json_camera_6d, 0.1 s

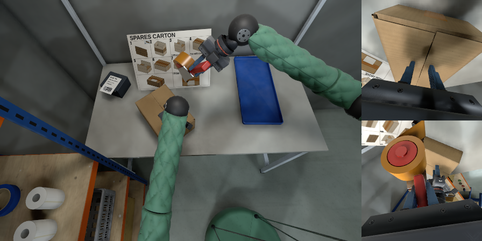R 55 -192 671, -66 41 63, 69 66 29, 22. L -53 -25 826, -19 9 98, -82 53 -21, 35. Base. Camera 845, -6 -44 -90
{"right": {"position": [0.055, -0.192, 0.671], "rotation": [0.294, -0.632, 0.717, 0.694, 0.657, 0.295], "gripper": 0.022}, "left": {"position": [-0.053, -0.025, 0.826], "rotation": [0.539, 0.842, 0.028, -0.821, 0.533, -0.207], "gripper": 0.035}, "base": [0.000, 0.000, 0.000]}

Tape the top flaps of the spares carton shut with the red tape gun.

{"right": {"position": [0.022, -0.214, 0.664], "rotation": [0.337, -0.523, 0.783, 0.654, 0.728, 0.204], "gripper": 0.001}, "left": {"position": [-0.052, -0.022, 0.833], "rotation": [0.540, 0.842, 0.022, -0.821, 0.532, -0.206], "gripper": 0.035}, "base": [0.000, 0.000, 0.000]}
